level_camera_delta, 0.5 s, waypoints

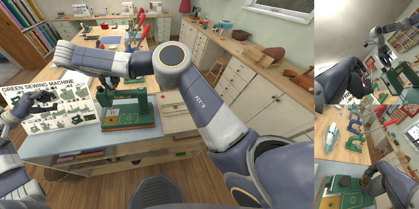R -231 354 420, 0 100 0, 37 0 93, 17, tips 14 29 124, 23 61 125, 6 61 125, -10 43 56, -22 42 50. L -450 353 322, 68 41 61, -29 91 -29, 12, tips 17 -28 106, 17 -66 108, 6 -43 74, -10 -40 66, -21 -39 59. Base. Head -11 50. Camera 625, 0 76 64, 100 0 0

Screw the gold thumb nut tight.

R500501500500530500485t503522493i499489496m500490496r500500500l501499501 L500500500t500500500i500500500m500499499r500500500l500500499 B500500500
